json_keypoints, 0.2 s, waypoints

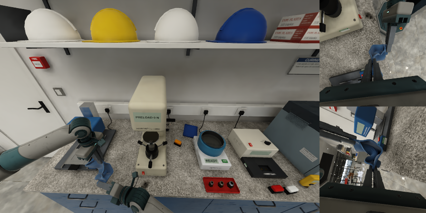R 372 331 982, 30 91 -29, 8 -32 -94, 5. L 455 344 1073, 1 0 -100, -99 14 -1, 5. Camera 143 6 1658, 83 2 -56, 3 -100 0
{"right": {"points": [336.6, 221.6, 1016.5, 371.2, 335.0, 993.9, 373.1, 327.0, 970.5]}, "left": {"points": [453.8, 344.3, 1193.2, 443.0, 345.8, 1073.0, 467.5, 342.2, 1073.3]}}

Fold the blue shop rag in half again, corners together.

{"right": {"points": [344.0, 219.0, 1017.1, 382.1, 331.2, 995.8, 377.9, 327.3, 976.7]}, "left": {"points": [444.5, 337.6, 1178.2, 446.4, 336.8, 1057.8, 466.1, 333.7, 1059.8]}}
